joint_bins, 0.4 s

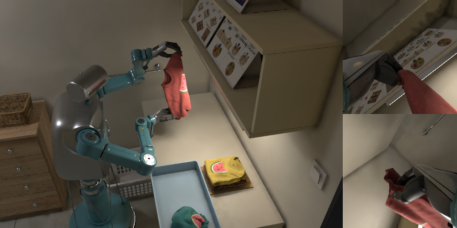R joints 73 19 -82 116 -19 -67 -10, 564 36 251, 98 -17 0, 17 98 0, 21, tips 15 30 124, 21 65 125, 4 66 125. L joints 102 14 -38 101 11 -78 40, 597 71 631, 90 -15 -41, -40 7 -91, 3, tips 13 -41 123, 21 -59 125, 4 -60 125. Torso joints 264. Base. Camera 289 -1435 1378, 14 79 -60, 98 -19 -3

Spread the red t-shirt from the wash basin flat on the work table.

128 129 128 129 128 128 128 73 128 127 128 128 130 128 128 130 128 128 128 128 128 128 128 128 0 128 128 128 128 128 128 128 128 128 128 128 128 128
